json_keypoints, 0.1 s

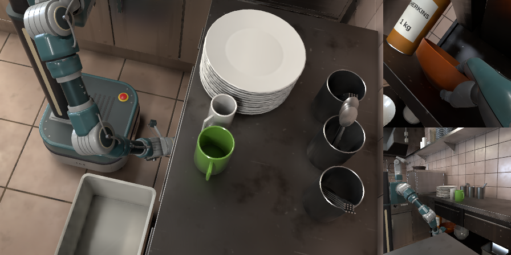R 524 -128 28, 56 31 -77, 66 38 64, 4, tips 15 43 124, 21 63 126, 4 62 125, -13 62 121, -28 77 109. Camera 505 -822 1485, -2 45 -89, 98 20 8
{"arm": {"points": [456.6, -165.6, 120.3, 515.7, -132.8, 20.4, 531.9, -123.4, 36.1], "thumb": [15.5, 43.2, 124.0], "index": [21.0, 63.5, 125.6], "middle": [4.0, 61.9, 125.3], "ring": [-12.6, 62.0, 121.5], "little": [-27.9, 77.2, 109.1]}}

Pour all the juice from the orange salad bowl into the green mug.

{"arm": {"points": [455.9, -166.5, 118.7, 516.3, -132.7, 20.2, 529.6, -125.1, 33.0], "thumb": [20.5, 78.2, 102.0], "index": [20.0, 41.5, 116.5], "middle": [4.1, 49.9, 120.3], "ring": [-11.5, 57.0, 119.5], "little": [-26.9, 74.2, 109.1]}}
